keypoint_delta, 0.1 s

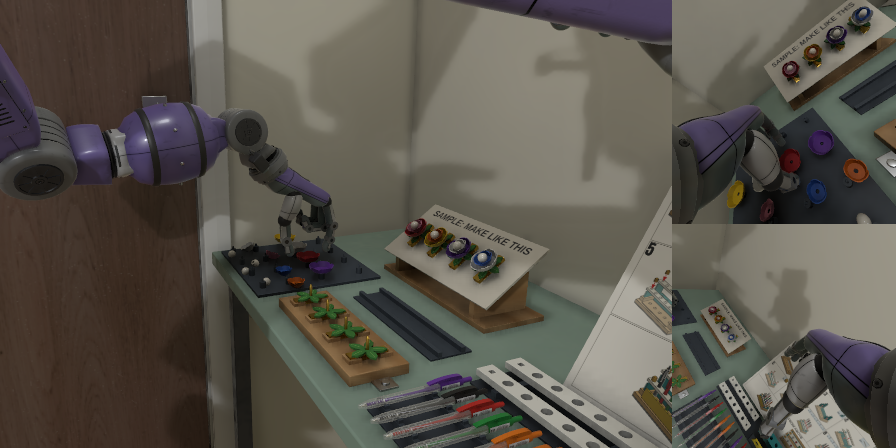R 192 -33 467, 0 100 0, 65 0 76, 96, tips 15 -12 123, 21 106 124, 4 106 125, -13 107 122. L -43 301 935, 0 100 0, -91 0 -42, 32, tips 15 -14 125, 15 -79 125, 7 -44 74, -10 -40 66. Base. Camera 339, 0 27 96, 100 -1 0

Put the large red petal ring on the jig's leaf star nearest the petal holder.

R500500500t500500500 L500506500500499500500499500t500500500i500500500m500500500r500500500 B500500500
